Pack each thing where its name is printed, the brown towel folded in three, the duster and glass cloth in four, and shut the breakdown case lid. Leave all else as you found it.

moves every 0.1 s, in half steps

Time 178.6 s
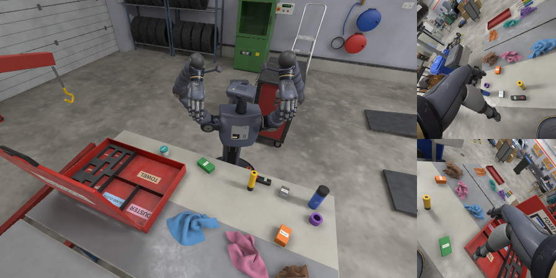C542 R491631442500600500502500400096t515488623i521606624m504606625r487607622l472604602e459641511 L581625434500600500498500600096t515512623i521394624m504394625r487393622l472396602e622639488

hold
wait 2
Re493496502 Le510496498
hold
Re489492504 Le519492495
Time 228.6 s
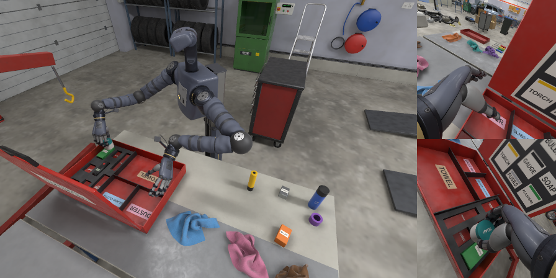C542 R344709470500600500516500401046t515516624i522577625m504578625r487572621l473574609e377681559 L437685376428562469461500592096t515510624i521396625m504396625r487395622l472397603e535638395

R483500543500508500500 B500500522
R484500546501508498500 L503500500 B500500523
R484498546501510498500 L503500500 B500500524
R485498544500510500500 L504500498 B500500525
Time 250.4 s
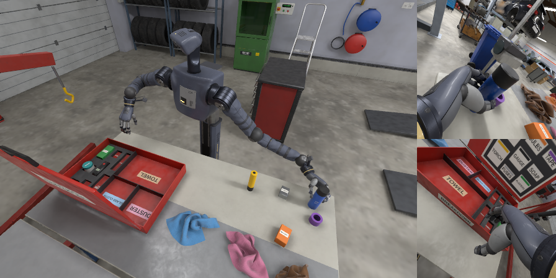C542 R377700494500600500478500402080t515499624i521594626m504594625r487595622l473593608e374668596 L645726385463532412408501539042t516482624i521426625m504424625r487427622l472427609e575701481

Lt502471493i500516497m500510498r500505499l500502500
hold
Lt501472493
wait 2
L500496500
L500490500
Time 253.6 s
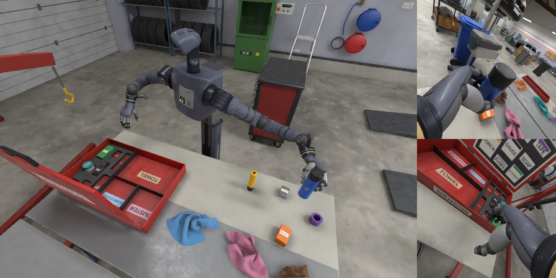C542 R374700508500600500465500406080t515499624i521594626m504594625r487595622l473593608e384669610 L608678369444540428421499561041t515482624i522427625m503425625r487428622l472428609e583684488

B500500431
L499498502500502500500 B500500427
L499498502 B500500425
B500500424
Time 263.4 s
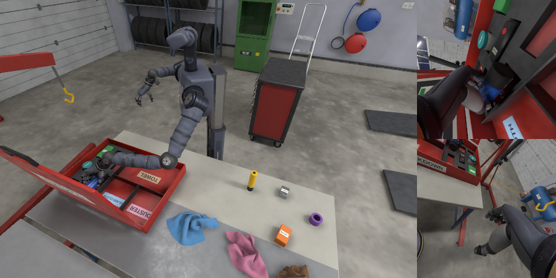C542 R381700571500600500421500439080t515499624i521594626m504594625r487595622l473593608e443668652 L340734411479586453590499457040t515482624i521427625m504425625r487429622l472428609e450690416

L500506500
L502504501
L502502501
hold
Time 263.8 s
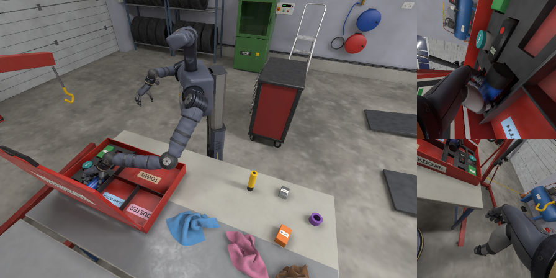C542 R381700571500600500421500439080t515499624i521594626m504594625r487595622l473593608e443668652 L340735411479586453590499457040t514482624i521428626m504425625r487429622l472428609e450691416

hold
L500500500t500478495i499509498m501507498r501504499
Lt500493499i500503500m500503500r500501500
Lt500501500i500499500m500499500r500499500l500499500
Lt500502500i500498500m500498500r500498500l500497500
Lt499502500i500496500m500496500r500496500l500496500
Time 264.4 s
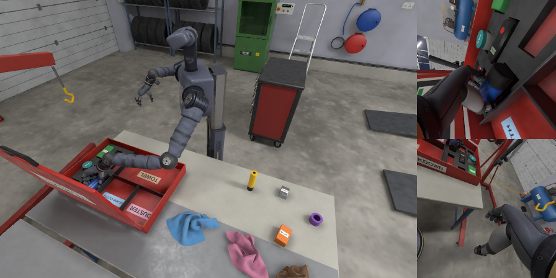C542 R381700571500600500421500439080t515499624i521594626m504594625r487595622l473593608e443668652 L340735411479586453590499457045t515485624i521426626m504424625r487428622l472427609e450691416

Lt499503500i500496500m500496500r500495500l500495500
Lt500504500i500493500m500495500r500492500l500490500
Li500495500m500497500
hold
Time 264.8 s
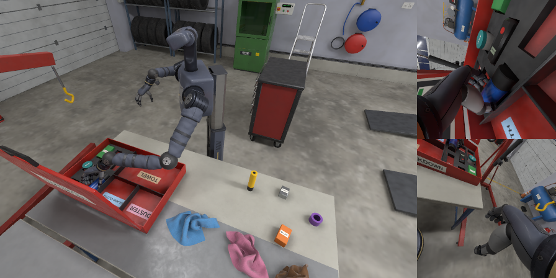C542 R381700571500600500421500439080t515499624i521594626m504594625r487595622l473593608e443668652 L340735411479586453590499457054t514488625i521419626m504419625r487420622l472417609e450691416

Lr500498500
Lt501500500
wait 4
L501502498
hold
hold
L501498498
L501494498
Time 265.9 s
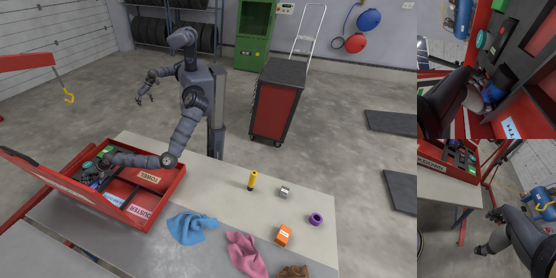C542 R381700571500600500421500439080t515499624i521594626m504594625r487595622l473593608e443668652 L340735411479586453590499457053t515487625i521418626m504419625r487418622l472416609e450691416

L500486500t502501500
L500478500
L500466503
L502454504t499500500
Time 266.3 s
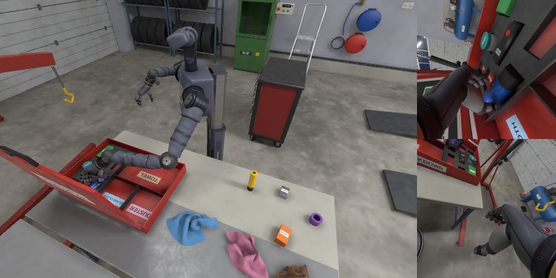C542 R381700571500600500421500439080t515499624i521594626m504594625r487595622l473593608e443668652 L340729411479586453590499457054t516488625i521418626m504419625r487418622l472416609e450690415

L508442506
L518434507t499501500i500498500m500498500r500498500l500498500
L532434511497498500500
L548438513495498503500t499504500i500496500m500496500r500496500l500496500
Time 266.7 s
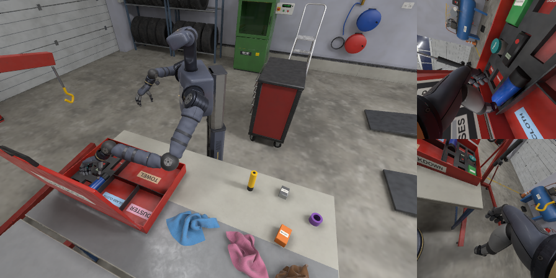C542 R381700571500600500421500439080t515499624i521594626m504594625r487595622l473593608e443668652 L345715413478585452591499458057t515489625i521417626m504417625r487416622l472414609e453687411

L564450516493498505500l501498500
L577460516492498504500t500504500i500497500m500496500r500497500l501497500
L584466517490498502500t500504500i500497500m500496500r500496500
L587468516490496502500t500504500i500496500m500496500r500496500l500497499
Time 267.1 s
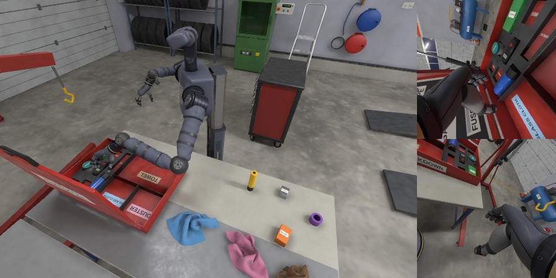C542 R381700571500600500421500439080t515499624i521594626m504594625r487595622l473593608e443668652 L360707416476581447591500459065t515493625i521413626m504413625r487413622l473411609e465686404

L587470516489496504500t500505500i500495500m500496500r500495500l500496499
L584470517489496504500t500504500i500496500m500496500r500496500l499495498
L577474516492498504500t500504500i500496500m500496500r500496500l499495498
L564478513493498502500t500503500m500497500r500497500
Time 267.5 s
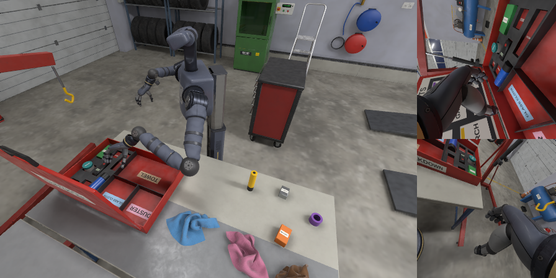C542 R381700571500600500421500439080t515499624i521594626m504594625r487595622l473593608e443668652 L380700419474576440592501461077t515499625i521407626m504407625r487406622l472406607e479682399

L544486510494498501500
L525490504t500501500
L512496502
hold
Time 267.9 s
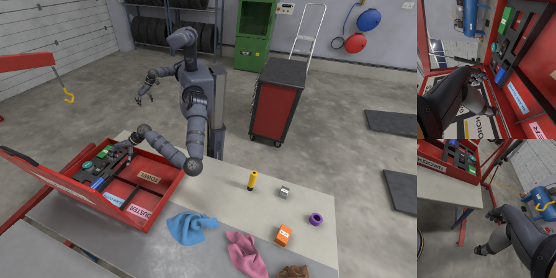C542 R381700571500600500421500439080t515499624i521594626m504594625r487595622l473593608e443668652 L385698420474575439592500462079t515500625i521406626m504406625r487405622l472405607e483680398

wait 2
B500500504
B500500516
B500500533
R500500497 L503500497 B500500548
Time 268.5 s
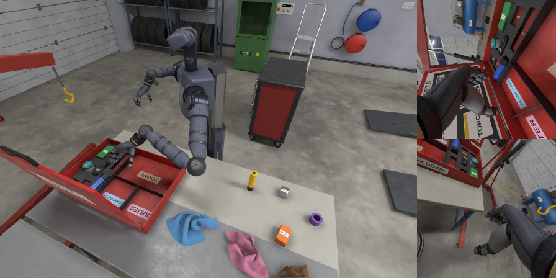C542 R379700566500600500424500435080t515499624i521594626m504594625r487595622l473593608e437668650 L390698416477575437594500466079t515500625i521406626m504406625r487405622l472405607e489680398

B500500559
R500498497 L503500497 B500500566
L501500498 B500500567
B500500562
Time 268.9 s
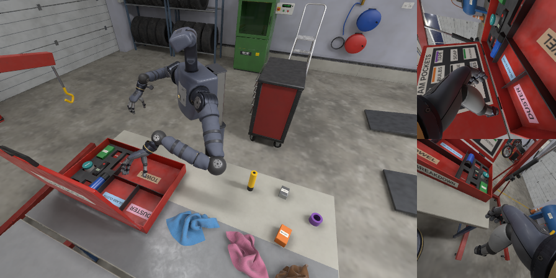C542 R374700544500600500438500422080t515499624i521594626m504594625r487595622l473593608e414668638 L413698399490575434599500485079t515500625i521406626m504406625r487405622l472405607e514680400

B500500551
B500500538
L499500502 B500500522
R500500503 L497500503
